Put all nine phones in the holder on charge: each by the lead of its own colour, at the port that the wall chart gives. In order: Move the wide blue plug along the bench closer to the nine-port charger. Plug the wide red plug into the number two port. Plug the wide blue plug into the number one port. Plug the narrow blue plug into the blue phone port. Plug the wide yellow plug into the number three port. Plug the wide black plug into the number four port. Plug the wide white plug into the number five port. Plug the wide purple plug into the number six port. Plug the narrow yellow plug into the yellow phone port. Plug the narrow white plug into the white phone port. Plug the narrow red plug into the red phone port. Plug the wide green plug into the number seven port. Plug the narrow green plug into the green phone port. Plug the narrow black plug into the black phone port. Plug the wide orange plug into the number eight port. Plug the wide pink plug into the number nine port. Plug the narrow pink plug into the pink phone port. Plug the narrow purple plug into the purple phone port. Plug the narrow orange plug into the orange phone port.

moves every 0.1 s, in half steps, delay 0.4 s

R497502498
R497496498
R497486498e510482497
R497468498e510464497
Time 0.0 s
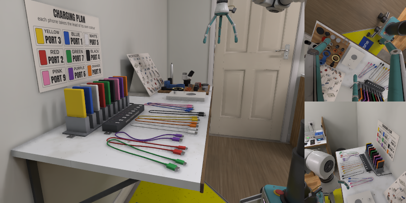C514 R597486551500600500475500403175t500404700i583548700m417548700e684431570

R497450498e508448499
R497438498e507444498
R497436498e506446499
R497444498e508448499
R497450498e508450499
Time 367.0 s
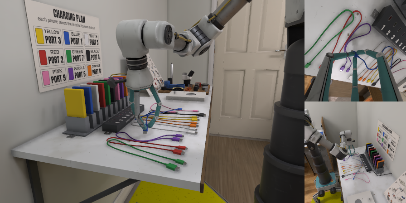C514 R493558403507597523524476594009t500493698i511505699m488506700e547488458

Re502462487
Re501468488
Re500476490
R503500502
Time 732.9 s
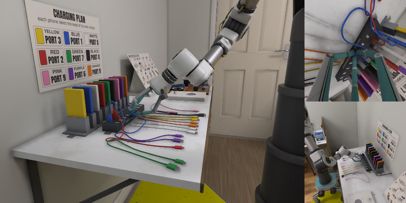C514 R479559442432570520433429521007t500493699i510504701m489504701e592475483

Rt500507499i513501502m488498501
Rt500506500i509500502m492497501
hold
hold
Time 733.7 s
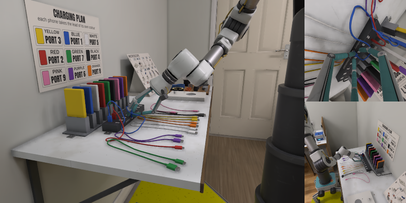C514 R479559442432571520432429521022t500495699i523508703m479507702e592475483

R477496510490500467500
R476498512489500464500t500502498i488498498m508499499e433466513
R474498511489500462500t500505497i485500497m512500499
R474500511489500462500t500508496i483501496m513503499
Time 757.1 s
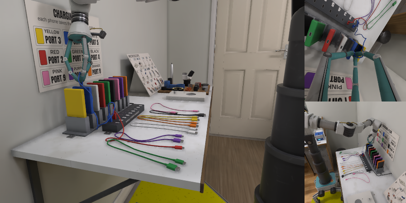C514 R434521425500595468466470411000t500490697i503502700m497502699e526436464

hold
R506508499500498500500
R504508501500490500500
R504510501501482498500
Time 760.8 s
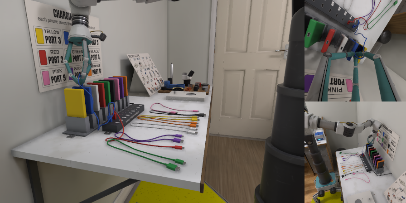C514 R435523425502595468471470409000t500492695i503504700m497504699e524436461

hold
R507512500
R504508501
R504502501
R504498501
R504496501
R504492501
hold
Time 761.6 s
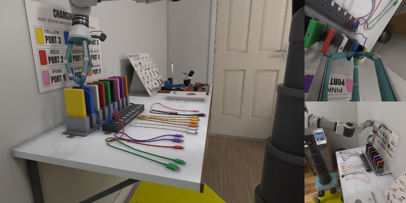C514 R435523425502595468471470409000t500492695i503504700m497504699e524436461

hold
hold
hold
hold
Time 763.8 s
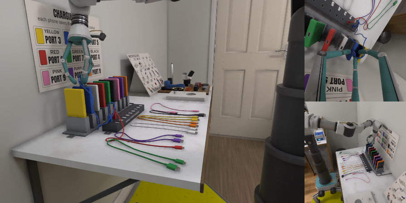C514 R434523425502595468471470409025t500478697i515509700m485509700e524436461

hold
R504490501
R506478502
R506468502
R508464503
R510458507e495476506
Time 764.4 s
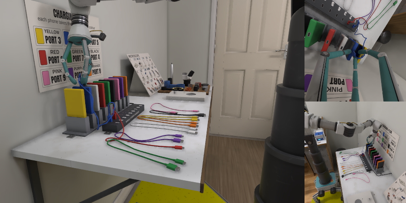C514 R434523425502595468471470409025t500478700i515509700m485509700e524436461

R514450511
R521442516
R524442518
R518458513
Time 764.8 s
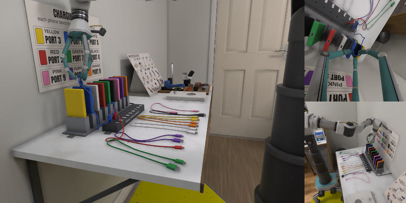C514 R435516425502595468471470409025t500478700i515509700m485509700e525434464

R512480507
hold
hold
hold
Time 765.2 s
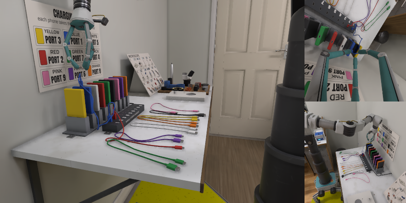C514 R438507428502595468471470409025t500478700i515509700m485509700e528430470

Rt500514500
hold
Rt500514499
hold
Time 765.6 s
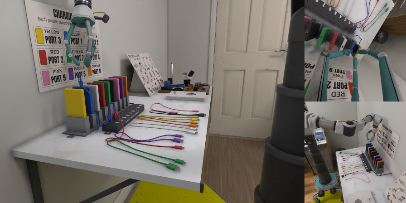C514 R438507428502595468471470409025t500478700i515509700m485509700e528429471

hold
hold
hold
hold
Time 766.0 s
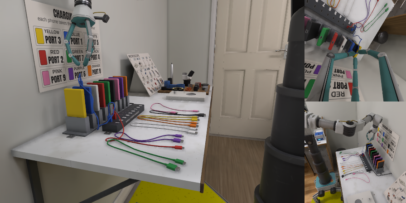C514 R438507428502595468471470409013t500496699i515509700m485509700e528429471

hold
R537502508506512492500
R570504513513524482500
R597506520520532477500e532492544
R606506522521536476500
R603506522519536474500
R602506521519536474500
R600508520519534474500
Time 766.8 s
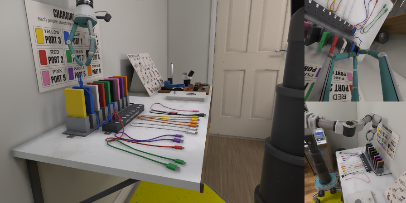C514 R447507430506596473459478412013t500496699i515509700m485509700e532429476

R600512520519534474500
R600520520519534474500
R598530519519536472500e518504513
R596540515519536472500e517510510
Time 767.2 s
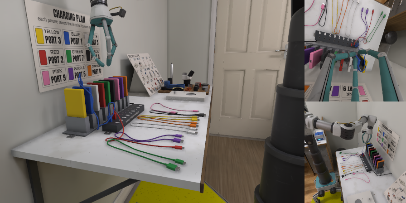C514 R463508433514597481441493420013t500496699i515509700m485509700e539428484

R595548513520536473500e511512506
R592558511519534474500
R592564511519534474500
R590568510519536474500
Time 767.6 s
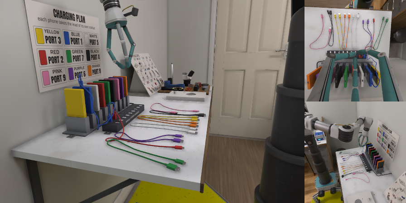C514 R482512437527596489424515436013t500496699i515509700m485509700e544428488

R592570511519536474500
R590570510519536474500
R590572510519534474500
R589572511521534476500
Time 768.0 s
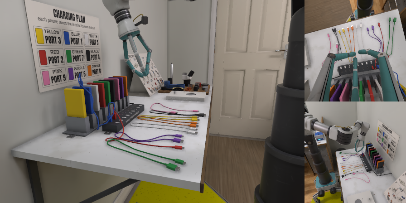C514 R497521439538592493417531453013t500496699i515509700m485509700e548433490

R590572513521534476500
R593576512520534477500e518534496
R593580512518534476500
R584582511514528481500
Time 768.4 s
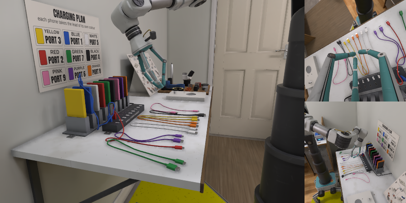C514 R513532440551586494416548476013t500496699i515509700m485509700e552439490

R576580509512522484500
R566580505510516490500
R558576503508512493500
R540556503505508496500
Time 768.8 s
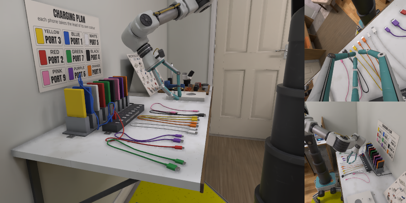C514 R531547442562578491422563502013t500496699i515509700m485509700e556445490

hold
hold
R502502501500500500500
hold
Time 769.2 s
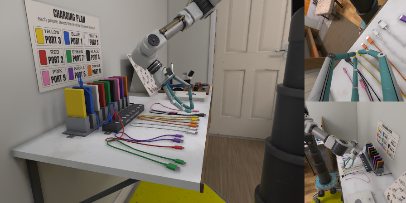C514 R541559443566574490426567511013t500496699i515509700m485509700e559452488

hold
R500512500
R498524499500498500500
R498530499
R498526499
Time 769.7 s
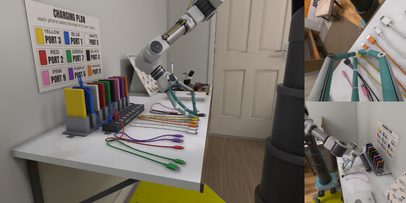C514 R541560443566574490427567512013t500496699i515509700m485509700e559452488

hold
hold
R502504501
hold
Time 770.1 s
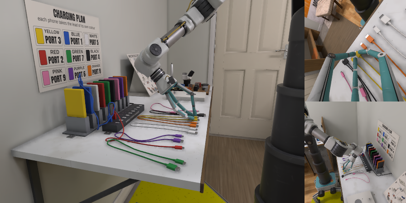C514 R541563443567574490427567511013t500496699i515509700m485509700e558455485

hold
Ri493497500m507497500
Ri488495500m512495499
Ri486494500m514494499
Ri484494497m517493497
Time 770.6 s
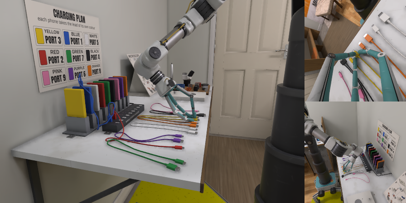C514 R541565443567574490427567511012t500496699i515508700m485508700e558455485

Ri481495494m519495494
Ri483500494m519498493
Ri485504494m516503494
Ri486508495m514507495
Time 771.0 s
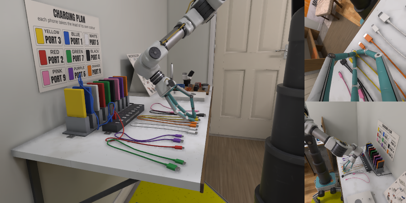C514 R541565443567574490427567511006t500496699i512504702m488504702e558455485

hold
hold
hold
hold
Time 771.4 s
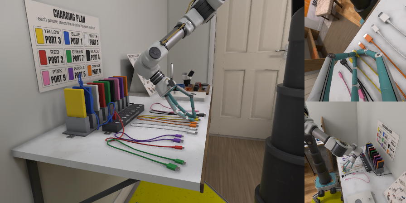C514 R541565443567574490427567511008t500496699i513506701m489506701e558455485

R498494503
R492484504
R488476503
R489474502
R493482502
hold
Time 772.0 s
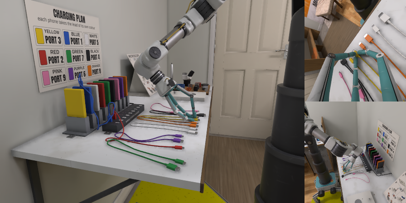C514 R540563443567574490427567511012t500496699i512512701m489511701e558454486

hold
hold
hold
hold
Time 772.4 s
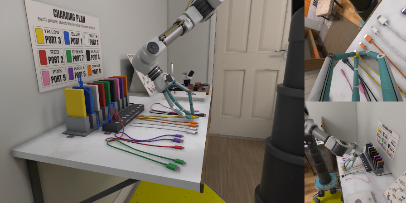C514 R538560443566574490427567511012t500496699i512513701m489511701e557453486

hold
R501504498
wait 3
R492484501504502515500e507476520
R482466501506502529500
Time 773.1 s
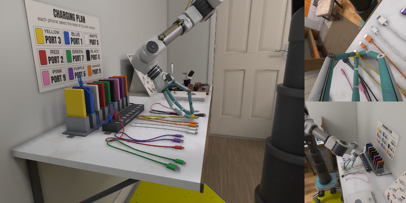C514 R538560443567574490427567511012t500496699i512513701m489511701e557453486

R473452502509504542500
R472452501509504544500
R466456499509504544500
R460462497509504544500
R452472494509504544500
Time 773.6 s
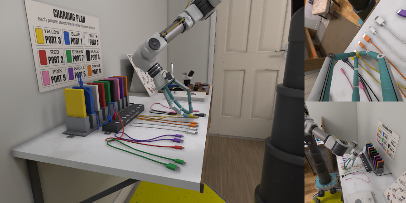C514 R534556443556583492419556514012t500496699i512513701m489511701e561448492

R448480493509504544500
R442486491509504544500
R440490490509504544500
R436492489508504546500
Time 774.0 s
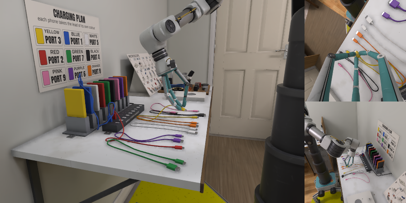C514 R527550443535594496408535518012t500496699i512513701m489511701e569442498

R437496491508502546500e508510499
R439500492509502544500
R440502490509502544500
R444508491509504544500
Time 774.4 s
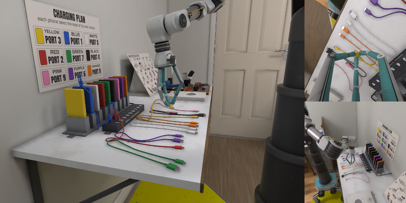C514 R513548442506600502403506522012t500496699i512514701m489511701e572443499

R452514491509504544500
R459522494510504547500
R465528494510504547500
R469536494510504547500
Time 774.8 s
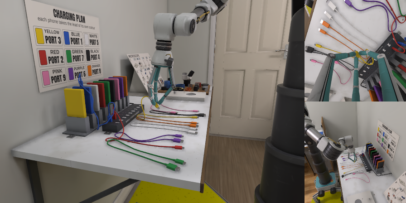C514 R501548440481598508405479523012t500496699i512514701m489511701e574446499

R473538492509502544500
R475542494509502542500e518554469
R477544498508502539500e513548470
R477542500506502529500
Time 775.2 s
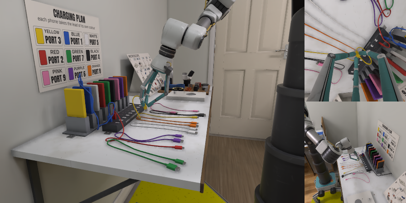C514 R492551440456589514414454524012t500496699i512514701m489511701e578455495

R480538503
R486524502
R495512504
hold
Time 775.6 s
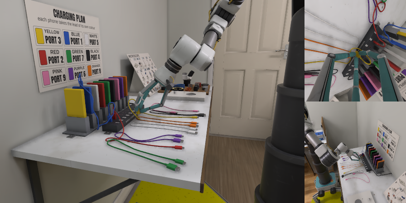C514 R487557439439577519426437522012t500496699i512514701m489511701e581463490

hold
hold
R512494524
R522488547500500503500
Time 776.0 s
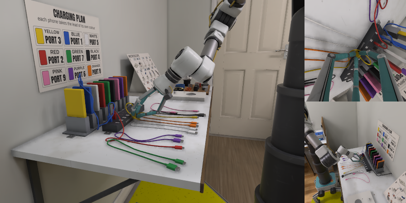C514 R484560439436574519429433522012t500496699i512514701m489511701e581465489

R533486567501500506500
R533490570501498506500e541464536
R527496568501498506500
R520502560502500504500
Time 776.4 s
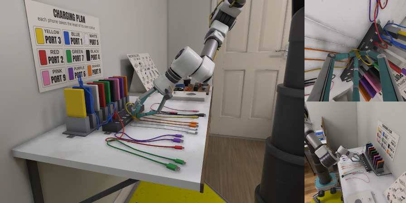C514 R485560441436574520429433522012t500496699i512514701m489511701e583464491

R515508554502500504500
R512512551
R510516550500500503500
R510516547500500503500
